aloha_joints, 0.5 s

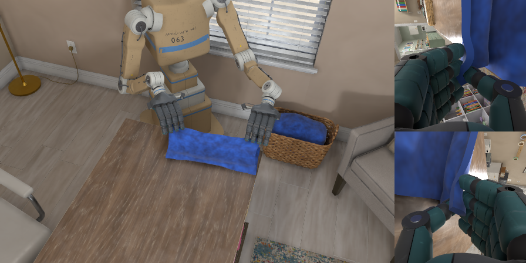R joints 9 19 131 3 -70 19, 598 -303 864, 91 -8 -41, 41 -2 91, 0, tips 0 -13 180, 43 8 183, 14 8 183, -14 8 183, -43 8 183. L joints 55 9 57 59 -49 -49, 843 5 875, 65 -69 -33, -22 25 -94, 0, tips 0 17 180, 43 -4 183, 14 -4 183, -14 -4 183, -43 -4 183. Torso joints 367. Camera 1728 -751 2145, -61 31 -73, 45 89 0
[0.958, 0.157, 0.995, 1.030, -0.859, -0.850, 0.00, 0.000, 0.017, 0.180, 0.043, -0.004, 0.183, 0.014, -0.004, 0.183, -0.014, -0.004, 0.183, -0.043, -0.004, 0.183, 0.149, 0.339, 2.292, 0.048, -1.220, 0.323, 0.00, 0.000, -0.013, 0.180, 0.043, 0.008, 0.183, 0.014, 0.008, 0.183, -0.014, 0.008, 0.183, -0.043, 0.008, 0.183, 0.367]

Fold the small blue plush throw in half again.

[1.045, 0.064, 0.831, 1.099, -0.533, -0.942, 0.00, 0.000, -0.006, 0.168, 0.043, 0.006, 0.178, 0.014, 0.006, 0.178, -0.014, 0.006, 0.178, -0.043, 0.006, 0.178, 0.168, 0.324, 2.217, -0.126, -1.051, 0.421, 0.00, 0.000, 0.011, 0.167, 0.043, -0.002, 0.179, 0.014, -0.001, 0.179, -0.014, -0.002, 0.179, -0.043, -0.002, 0.179, 0.367]
